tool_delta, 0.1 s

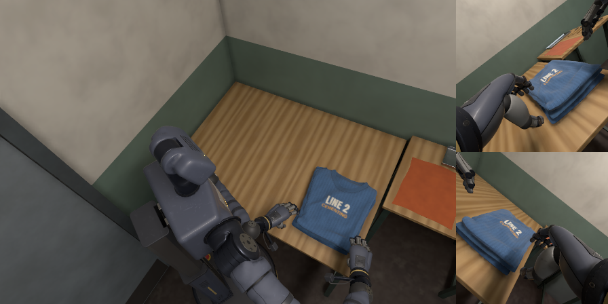R 277 1279 336, 6 91 41, 29 -41 86, 64, tips 15 7 124, 21 86 126, 4 86 125, -13 87 122, -28 90 109. L 59 1284 480, 39 90 19, -72 43 -55, 64, tips 15 -7 124, 21 -86 125, 4 -87 125, -13 -87 122, -28 -90 109. Base. Camera 2243, -14 83 55, 99 16 0

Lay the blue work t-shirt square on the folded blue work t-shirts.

R498508484506499501507t500496500i500503500m500503500r500504500l500502499 L496493487494500501507t500504500i500497500m500497500r500497500l500498499 B500500500
